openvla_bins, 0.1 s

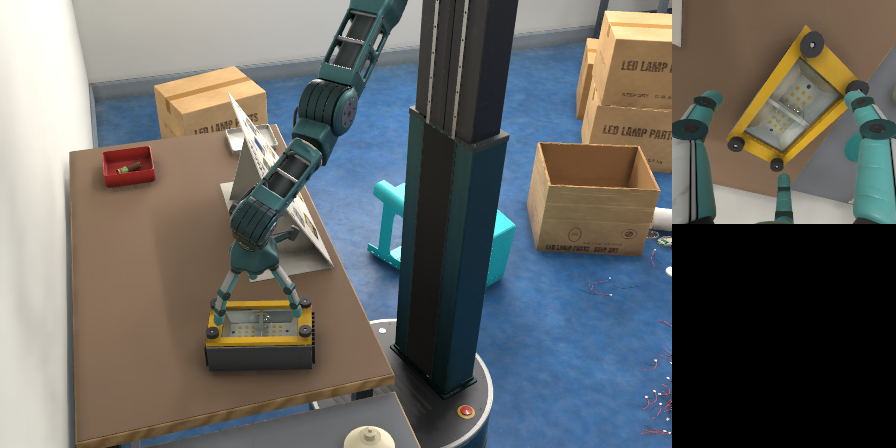R -153 147 1494, -1 83 56, 16 55 -82, 148, tips 0 -85 152, 73 42 153, -73 42 152. Base. Camera 1117, 0 -81 -58

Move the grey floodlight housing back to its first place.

125 129 128 131 96 103 255 128 128 128 128 128 128 128 128 128 128 128 128
